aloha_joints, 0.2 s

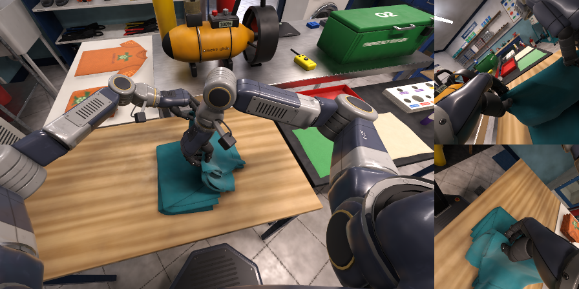R joints 29 78 -78 103 88 -85 -22, 386 -43 985, 2 -29 -96, -6 95 -29, 2, tips 17 44 122, 21 61 126, 3 59 125, -13 56 122, -28 56 109. L joints 24 76 -85 59 132 -55 -72, 575 -31 983, 3 -41 -91, -6 91 -41, 1, tips 18 -44 122, 22 -61 126, 4 -60 125, -13 -55 122, -27 -56 109. Torso joints 589. Base. Camera 107 -16 1441, 58 -13 -81, -22 -98 0
[0.411, 1.330, -1.477, 1.022, 2.300, -0.967, -1.253, 0.02, 0.018, -0.044, 0.122, 0.022, -0.061, 0.126, 0.004, -0.060, 0.125, -0.013, -0.055, 0.122, -0.027, -0.056, 0.109, 0.512, 1.358, -1.365, 1.798, 1.532, -1.492, -0.376, 0.02, 0.017, 0.044, 0.122, 0.021, 0.061, 0.126, 0.003, 0.059, 0.125, -0.013, 0.056, 0.122, -0.028, 0.056, 0.109, 0.589, 0.000, 0.000, 0.000]

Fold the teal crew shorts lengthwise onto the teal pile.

[0.432, 1.302, -1.483, 1.000, 2.319, -0.993, -1.313, 0.00, 0.019, -0.066, 0.111, 0.020, -0.042, 0.119, 0.005, -0.052, 0.121, -0.013, -0.054, 0.122, -0.027, -0.057, 0.109, 0.481, 1.347, -1.396, 1.789, 1.496, -1.477, -0.356, 0.00, 0.018, 0.065, 0.111, 0.020, 0.043, 0.119, 0.004, 0.051, 0.121, -0.012, 0.055, 0.121, -0.028, 0.056, 0.109, 0.589, 0.000, 0.000, 0.000]
